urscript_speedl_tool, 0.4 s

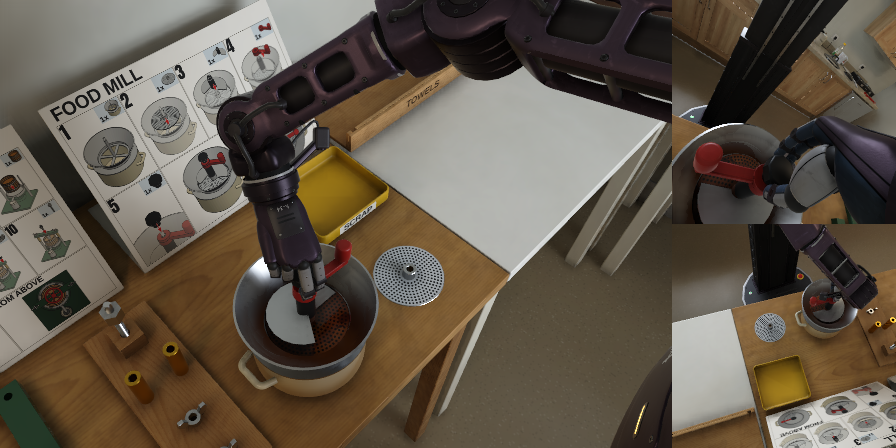R -41 597 380, 0 100 0, 39 -1 -92, 28, tips 12 18 104, 20 59 106, 4 59 106, -8 36 47, -18 35 43. Base. Camera 804, 0 79 61, 100 0 0

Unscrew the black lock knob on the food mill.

speedl(in_tool([0.001, 0.001, -0.001, -0.01, 0.00, -0.01]), a=5)
rq_move(127)
set_thumb([-0.001, -0.059, 0.008])
set_index([0.004, 0.043, 0.003])
set_middle([-0.003, 0.041, 0.006])
set_ring([0.000, 0.000, 0.000])
set_little([-0.001, 0.002, 0.003])
set_base([0.000, 0.000, 0.000])
